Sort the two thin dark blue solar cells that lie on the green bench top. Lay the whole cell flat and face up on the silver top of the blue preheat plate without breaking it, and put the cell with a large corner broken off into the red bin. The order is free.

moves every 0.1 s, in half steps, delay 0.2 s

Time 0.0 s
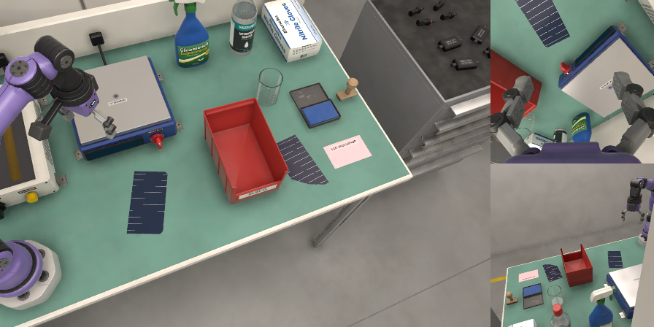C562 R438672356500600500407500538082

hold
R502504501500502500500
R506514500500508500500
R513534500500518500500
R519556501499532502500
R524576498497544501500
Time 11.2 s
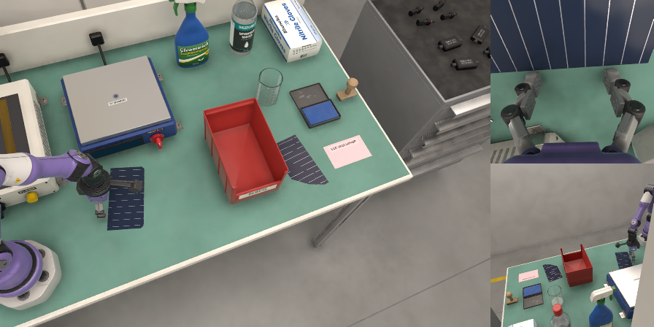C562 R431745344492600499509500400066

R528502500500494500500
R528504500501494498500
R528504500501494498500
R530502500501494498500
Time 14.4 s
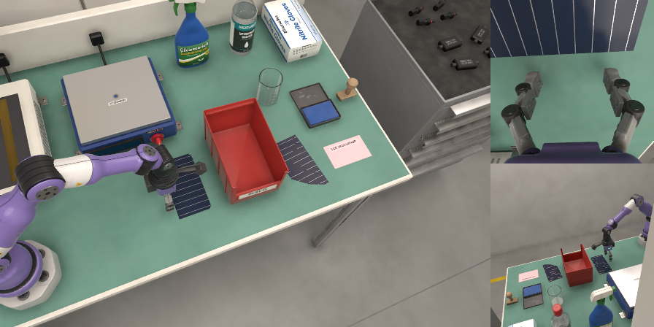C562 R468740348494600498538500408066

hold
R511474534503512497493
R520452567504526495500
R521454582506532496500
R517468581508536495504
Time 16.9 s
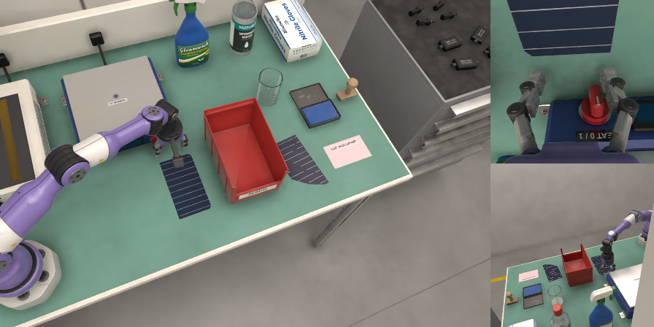C562 R470742383497600506408500461060

R501512498
R501512498
R503506493
R506502485
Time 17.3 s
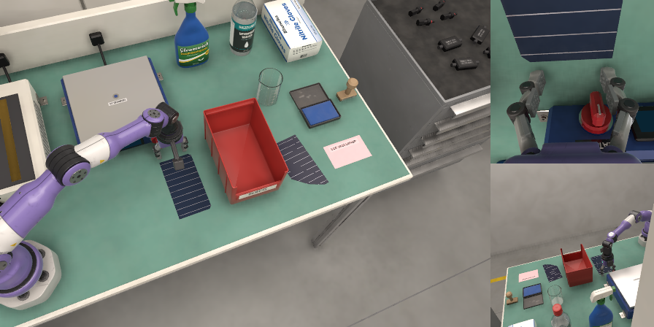C562 R470744383497600506408500461060

R510504480
R511504476
R512504474500502500497
R512504474500502500503
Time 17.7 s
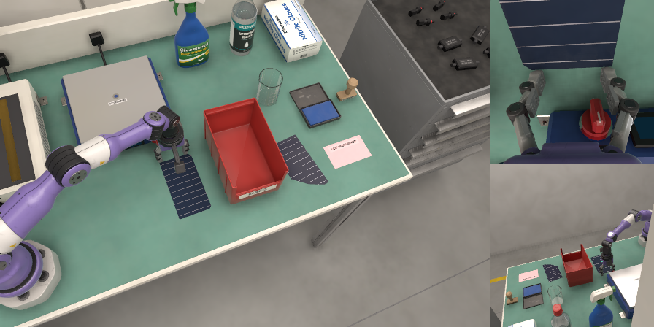C562 R471745380497600507408500461060

R514504473498502499497
R514504473498502499500
R512504473498502499500
R512504473498502499500
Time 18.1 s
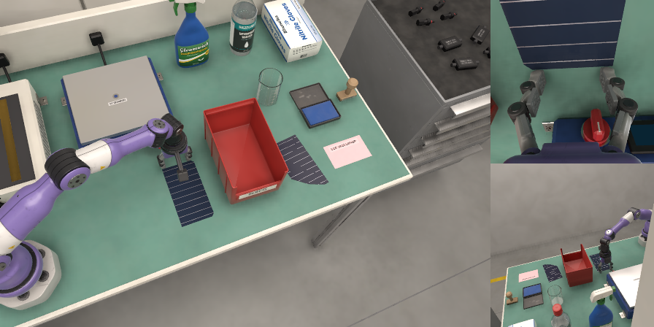C562 R474745375497600507407500463058

R514502475500502500496
R514502473
R512504473498502499500
R512504473
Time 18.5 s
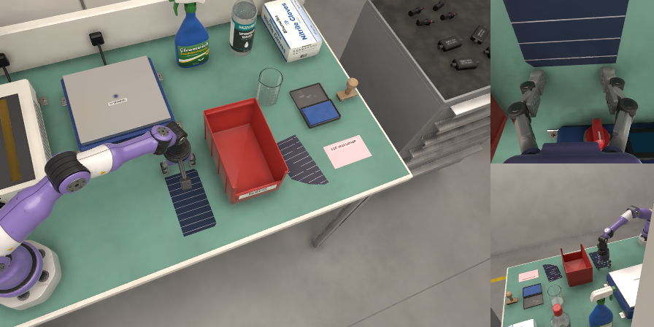C562 R476744369497600508407500464058

R512504474498502499500
R512504474
R512504474498502499500
R512504474
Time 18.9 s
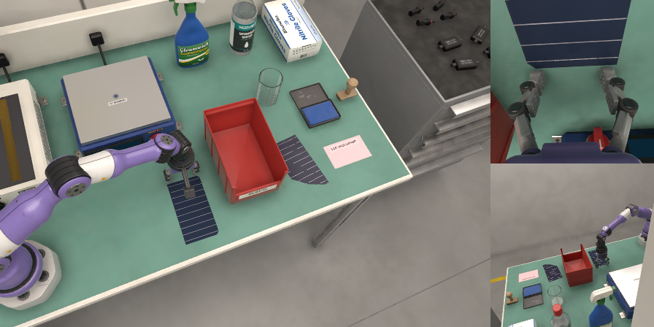C562 R479745364497600507406500465059

R512504473498502499500
R510504472
R510504472500502500500
R512504474
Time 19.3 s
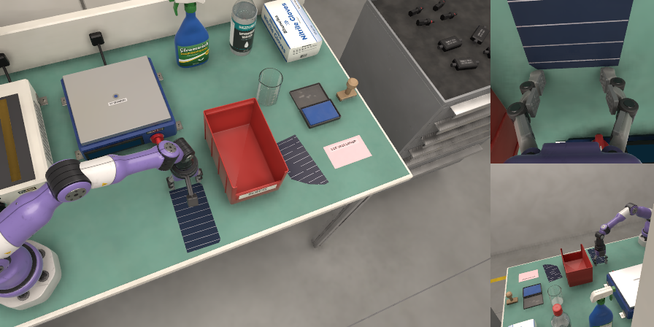C562 R481745358498600507406500466059

R512504474500502500500
R510504472
R510504474500502500500
R512504474498502499500
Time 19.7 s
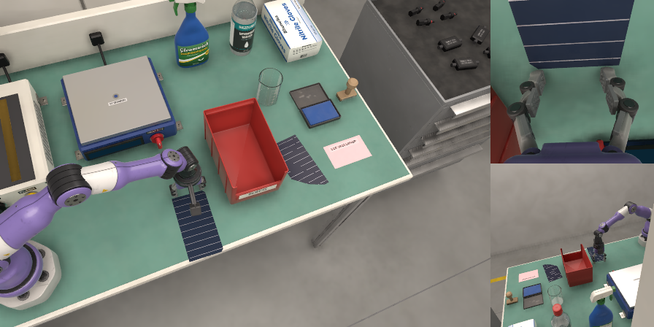C562 R484745353498600507405500468059

R512504473498502499500
R510504472
R510504474498502499500
R512504474
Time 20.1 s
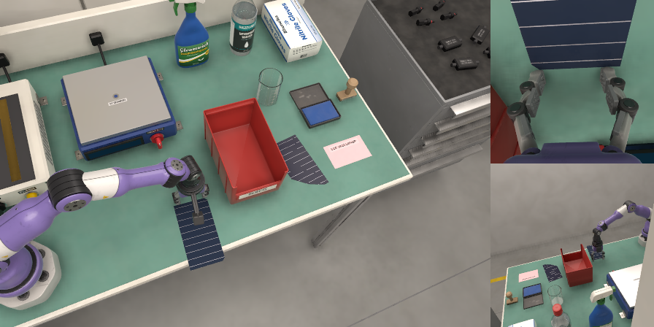C562 R486745348498600507405500469059

R512504474498502499500
R509502476
R505498487
R501492503
